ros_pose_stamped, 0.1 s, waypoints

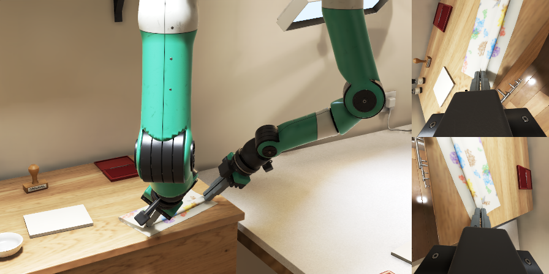R 229 -102 887, 64 19 -75, 75 -37 55, 2. L 224 96 888, 65 -15 -74, -72 -42 -55, 2. Base. Camera -707 773 1518, 69 -64 -34, -68 -74 1
right_pose: {position: {x: 0.2288, y: -0.1024, z: 0.8871}, orientation: {x: 0.758, y: 0.547, z: 0.335, w: 0.118}}
right_gripper: {position: 0.0019}
left_pose: {position: {x: 0.2239, y: 0.0961, z: 0.8878}, orientation: {x: -0.773, y: 0.522, z: -0.336, w: 0.129}}
left_gripper: {position: 0.0019}
base: {forward: 0.0000, left: 0.0000, turn_left: 0.000}

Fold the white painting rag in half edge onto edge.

right_pose: {position: {x: 0.2294, y: -0.1014, z: 0.8864}, orientation: {x: 0.757, y: 0.547, z: 0.338, w: 0.118}}
right_gripper: {position: 0.0000}
left_pose: {position: {x: 0.2168, y: 0.0972, z: 0.8878}, orientation: {x: -0.774, y: 0.520, z: -0.337, w: 0.129}}
left_gripper: {position: 0.0000}
base: {forward: -0.0002, left: -0.0002, turn_left: 0.000}
